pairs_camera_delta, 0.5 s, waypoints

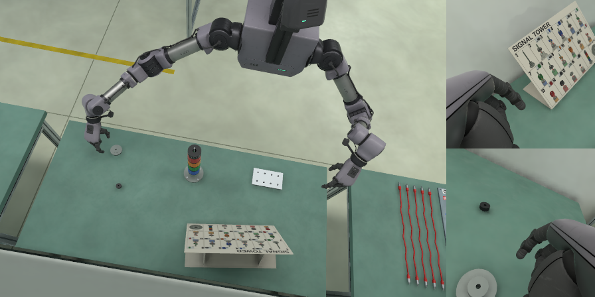R -584 -23 1470, 10 44 89, -28 88 -40, 45, tips 15 5 122, 24 87 123, 5 43 74, -11 40 66, -27 37 60. L 440 124 1244, -32 27 91, 38 -84 39, 48, tips 15 -3 124, 24 -90 126, 5 -43 74, -11 -40 66, -27 -38 59. Base. Camera 1452, 10 -40 -91

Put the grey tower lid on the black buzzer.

R: position x=+33 y=+29 z=+51 grip=+1 thumb thumb_x=+0 thumb_y=+0 thumb_z=+0 index index_x=+0 index_y=+1 index_z=+0 middle middle_x=+0 middle_y=+0 middle_z=+0 ring ring_x=+0 ring_y=+0 ring_z=+0 little little_x=+0 little_y=+0 little_z=+0 | L: position x=+1 y=+0 z=+0 grip=+1 thumb thumb_x=+0 thumb_y=+0 thumb_z=+0 index index_x=+0 index_y=+0 index_z=+0 middle middle_x=+0 middle_y=+0 middle_z=+0 ring ring_x=+0 ring_y=+0 ring_z=-1 little little_x=+0 little_y=+0 little_z=+0
